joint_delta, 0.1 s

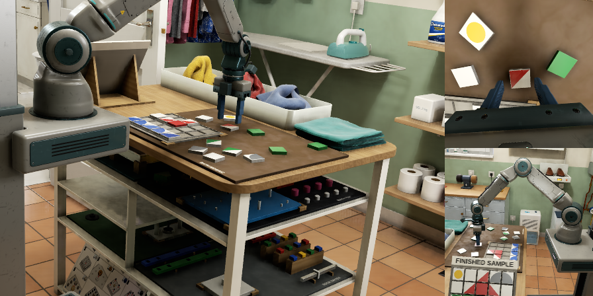R joints 24 49 23 94 -25 43 6, 609 -75 46, 0 0 -100, 9 -100 0, 57. Torso joints 529. Base. Camera -800 -1265 523, 72 62 -30, 67 -74 8

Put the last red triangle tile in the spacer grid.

R497510493496497490504500 B500500500
